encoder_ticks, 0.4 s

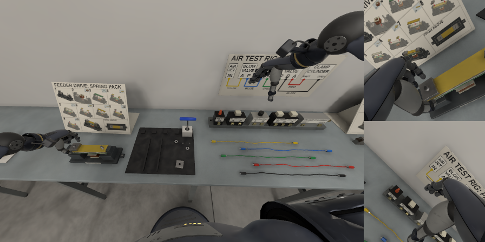R joints 2 111 11 117 95 -60 34, 467 -380 357, 0 0 -100, 100 0 0, 96, tips 15 -12 123, 21 106 124, 4 106 125, -13 107 122, -28 104 102. L joints 67 82 -86 96 82 -35 6, 521 454 95, 0 -2 -100, -98 19 -1, 33, tips 15 -14 124, 15 -79 126, 6 -43 74, -10 -41 66, -21 -40 59. Torso joints 767. Base. Camera 127 -14 621, 65 -12 -75, -18 -98 0
2076,3314,2172,3383,3130,1367,2439,96,15,-12,123,21,106,124,4,106,125,-13,107,122,-28,104,102,2811,2980,1070,3141,2981,1655,2116,33,15,-14,124,15,-79,126,6,-43,74,-10,-41,66,-21,-40,59,767,0,0,2048

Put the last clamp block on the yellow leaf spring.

2077,3313,2171,3383,3130,1366,2439,96,15,-12,123,21,106,124,4,106,125,-13,107,122,-28,104,102,2824,2995,1087,3196,2942,1619,2172,33,15,-14,124,15,-80,126,6,-43,74,-10,-41,66,-21,-39,60,767,0,0,2048
